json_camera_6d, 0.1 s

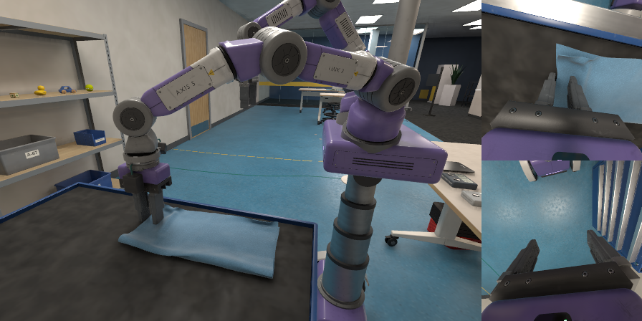R 28 -210 871, 0 94 35, -30 33 -90, 94. L -202 123 534, -1 94 35, 96 11 -28, 26. Camera 1277, 0 -94 -35
{"right": {"position": [0.028, -0.210, 0.871], "rotation": [0.955, 0.107, -0.276, -0.296, 0.332, -0.896], "gripper": 0.094}, "left": {"position": [-0.202, 0.123, 0.534], "rotation": [0.296, -0.330, 0.897, 0.955, 0.109, -0.275], "gripper": 0.026}}

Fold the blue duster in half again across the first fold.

{"right": {"position": [0.028, -0.210, 0.870], "rotation": [0.955, 0.107, -0.276, -0.296, 0.332, -0.895], "gripper": 0.094}, "left": {"position": [-0.197, 0.126, 0.533], "rotation": [0.296, -0.333, 0.895, 0.955, 0.108, -0.275], "gripper": 0.013}}
